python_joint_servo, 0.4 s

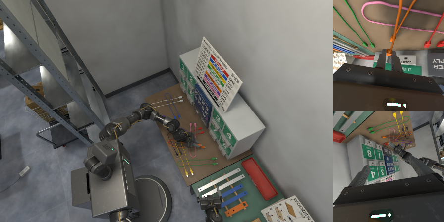R joints 78 56 -82 109 -40 16 70, 541 -172 319, 18 80 -57, -98 22 0, 110. L joints 45 39 -67 94 -31 -38 78, 616 195 84, 61 -28 -74, 43 90 1, 15. Torso joints 845. Base. Camera 378 -339 1643, 5 50 -86, 96 -26 -10
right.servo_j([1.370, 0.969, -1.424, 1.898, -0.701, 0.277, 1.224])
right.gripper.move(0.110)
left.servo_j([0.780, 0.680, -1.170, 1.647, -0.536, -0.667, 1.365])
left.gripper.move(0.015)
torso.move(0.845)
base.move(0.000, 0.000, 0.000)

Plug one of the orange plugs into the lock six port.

right.servo_j([1.369, 0.969, -1.424, 1.898, -0.701, 0.276, 1.223])
left.servo_j([0.771, 0.847, -1.118, 1.806, -0.612, -0.706, 1.528])
left.gripper.move(0.000)
